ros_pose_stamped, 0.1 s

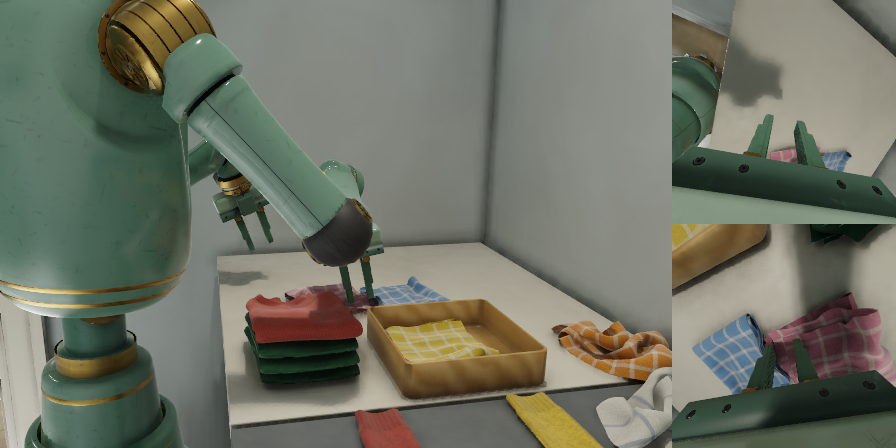R 433 -150 833, 17 -10 -98, -85 48 -20, 26. L 360 92 892, 35 -2 -94, 89 -30 34, 30. Base. Camera -233 -977 1222, 58 78 -24, 81 -59 1
right_pose: {position: {x: 0.4331, y: -0.1495, z: 0.8327}, orientation: {x: -0.500, y: 0.860, z: -0.087, w: 0.050}}
right_gripper: {position: 0.0257}
left_pose: {position: {x: 0.3598, y: 0.0924, z: 0.8919}, orientation: {x: 0.793, y: 0.582, z: 0.140, w: 0.113}}
left_gripper: {position: 0.0304}
base: {forward: 0.0000, left: 0.0000, turn_left: 0.000}

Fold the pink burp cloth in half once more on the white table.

right_pose: {position: {x: 0.4328, y: -0.1496, z: 0.8297}, orientation: {x: -0.500, y: 0.860, z: -0.087, w: 0.050}}
left_pose: {position: {x: 0.3598, y: 0.0923, z: 0.8919}, orientation: {x: 0.793, y: 0.582, z: 0.140, w: 0.112}}
base: {forward: 0.0001, left: 0.0001, turn_left: 0.000}
